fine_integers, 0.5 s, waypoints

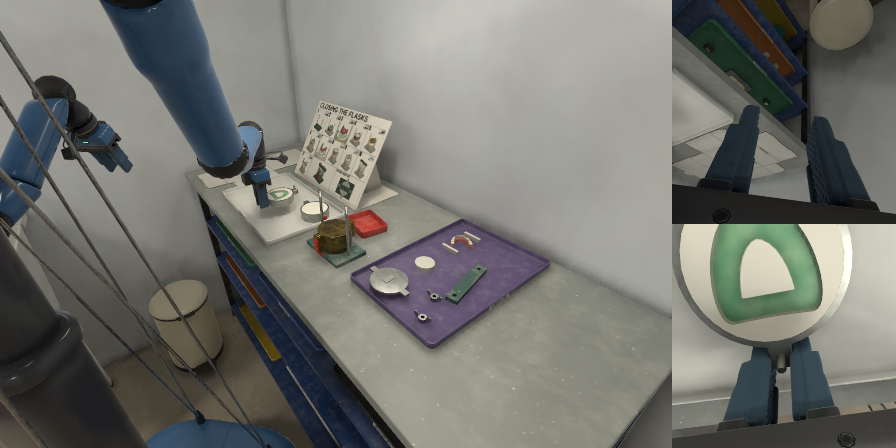R 585 -93 59, 3 1 -100, -74 -67 -3, 16. L 418 217 249, 42 0 -91, 2 100 1, 38. Base. Camera -365 -518 580, 84 17 -52, 16 -99 -6
58543,-9305,5882,-28499,12620,-419,1554,41841,21723,24903,312,27104,55,3767,0,0,0

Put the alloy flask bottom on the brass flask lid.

53875,-10975,7795,-23107,18146,-2407,0,41702,21702,24968,312,27088,60,3767,24,16,-1
